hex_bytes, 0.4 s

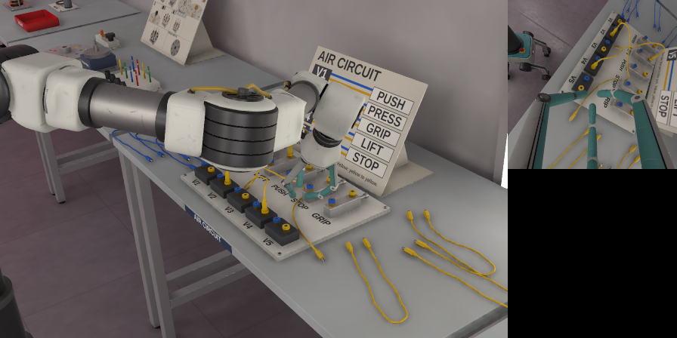R 48 760 1281, -26 86 45, 83 -4 56, 23, tips 0 -18 199, 16 9 199, -15 9 199. Base. Camera 902, -3 48 88, 100 7 0

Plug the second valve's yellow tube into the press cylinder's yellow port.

6AC83C84080B47B8BBDE5800800800800800800800800800800800800
